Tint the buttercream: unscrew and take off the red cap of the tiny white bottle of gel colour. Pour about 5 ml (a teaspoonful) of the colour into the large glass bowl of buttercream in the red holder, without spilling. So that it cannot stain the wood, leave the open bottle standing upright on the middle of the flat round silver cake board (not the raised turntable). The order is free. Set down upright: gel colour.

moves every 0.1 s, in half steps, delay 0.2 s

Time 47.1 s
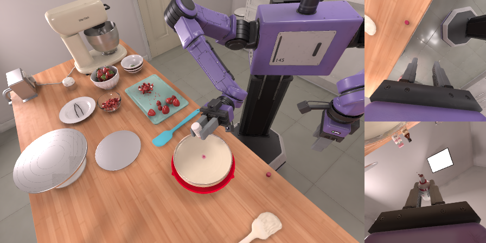C551 R499616328438490422576471443025e492569423 L592636329500600500548500588040e661563373

hold
hold
hold
hold
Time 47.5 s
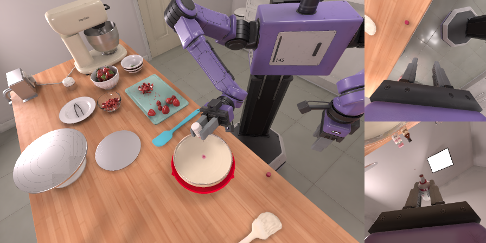C551 R499616328438490422576471443025e492569423 L592636329500600500548500588040e661563373

hold
hold
hold
hold
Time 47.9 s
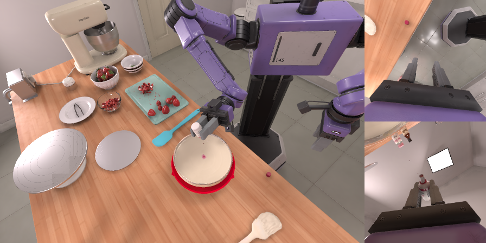C551 R499616328438490422576471443025e492569423 L592636329500600500548500588040e661563373

hold
hold
hold
hold
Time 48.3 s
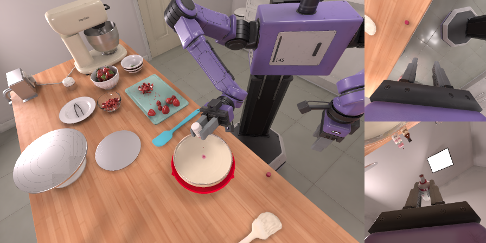C551 R499616328438490422576471443025e492569423 L592636329500600500548500588040e661563373

hold
hold
hold
hold
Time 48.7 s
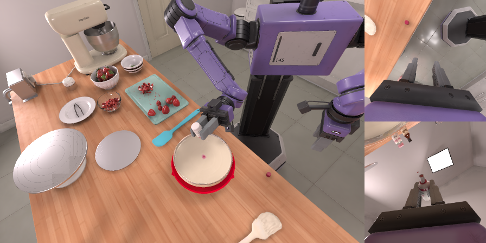C551 R499616328438490422576471443025e492569423 L592636329500600500548500588040e661563373

hold
hold
hold
hold
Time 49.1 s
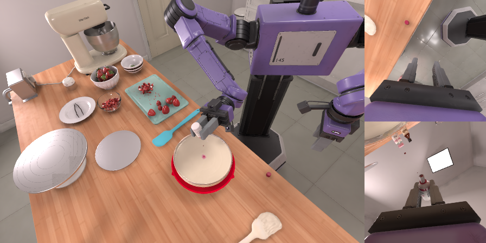C551 R499616328438490422576471443025e492569423 L592636329500600500548500588040e661563373

hold
R504496499504500512500
R507496498509502522500
R507496498507502522500
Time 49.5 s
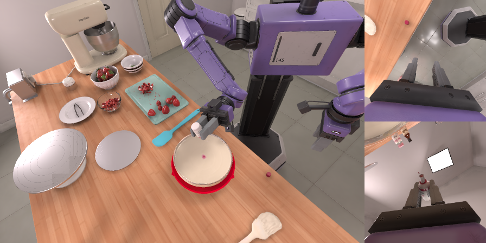C551 R499616328438490422576471443025e493569422 L592636329500600500548500588040e661563373

R503498499503502510500
R497500501497500490500
R492504504491498476500
R490506505488496468500
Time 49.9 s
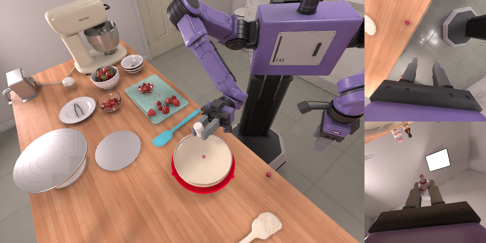C551 R500615328438487422578481441025e495567420 L592636329500600500548500588040e661563373

R490506505490496469500
R493502502493498478500
R498500499496500492500
R505496498503500510500e504498493
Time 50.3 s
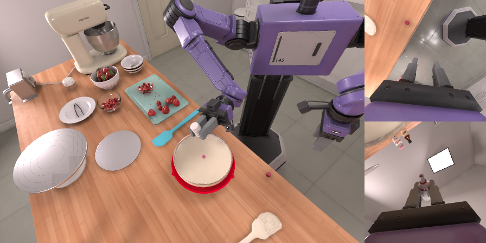C551 R498616329438493422574463444025e490571425 L591636329500600500548500588040e661563373

R510496497509502524500
R511494498510502531500
R510494497510504531500
R507496498507502522500
